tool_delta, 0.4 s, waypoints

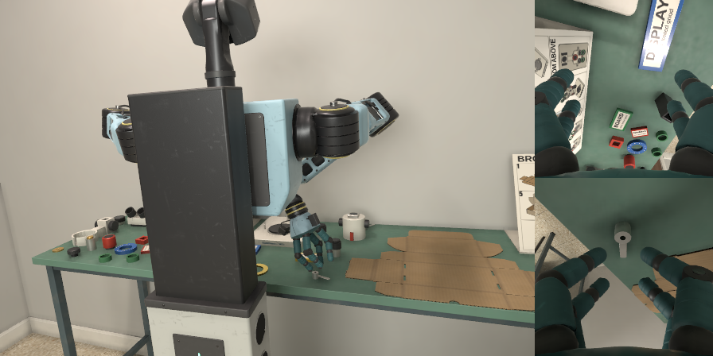R 109 431 940, 34 89 -31, 67 0 74, 32, tips 19 -24 131, 19 24 131, -19 24 131, -19 -24 131. L -173 303 1256, 0 100 0, -12 0 -99, 99, tips 19 58 131, 19 -57 131, -19 -57 131, -19 57 131. Base. Camera 1262, -1 20 98, 100 7 0

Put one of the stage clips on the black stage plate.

R512499524500500500499t500500500i500500500m500500500r500500500 L500500500500500500501t500500500i500500500m500501501r500500500
